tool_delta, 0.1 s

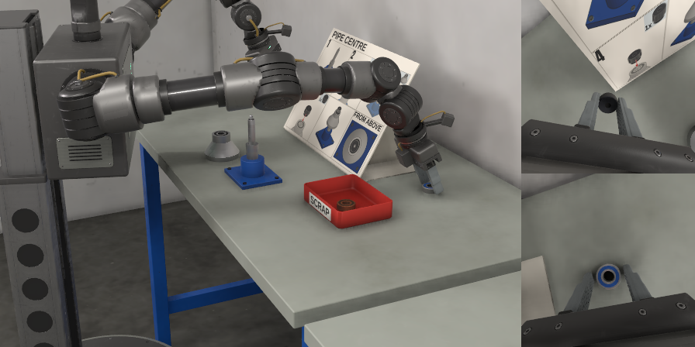R 367 736 1714, 39 91 14, 34 0 -94, 49. L 34 630 2159, 39 92 5, -39 21 -90, 28. Base. Camera 754, -1 38 92, 100 2 0

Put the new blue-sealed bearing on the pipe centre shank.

R500500500500500500480 L500500500500500500491
